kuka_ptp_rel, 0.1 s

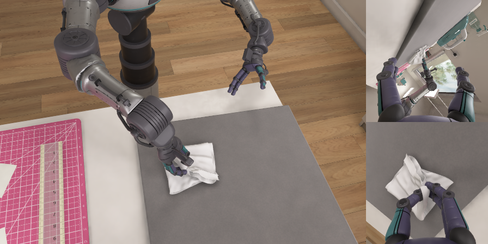R joints 98 58 81 50 -75 -72 90, 442 -412 915, 35 12 -93, -14 -98 -17, 0, tips 0 -5 97, 8 2 98, -8 2 98. L joints 73 1 103 47 132 34 -23, 466 -133 921, 23 -93 -29, 74 -3 67, 83, tips 0 50 95, 8 -49 96, -8 -49 96. Torso joints 272. Camera 583 -679 1510, -28 51 -82, 85 52 3

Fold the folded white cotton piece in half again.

R: PTP_REL {A1 -0.14, A2 -0.10, A3 0.00, A4 -0.32, A5 0.33, A6 0.07, A7 0.22}
L: PTP_REL {A1 0.00, A2 0.04, A3 0.00, A4 0.05, A5 0.00, A6 -0.01, A7 0.01}
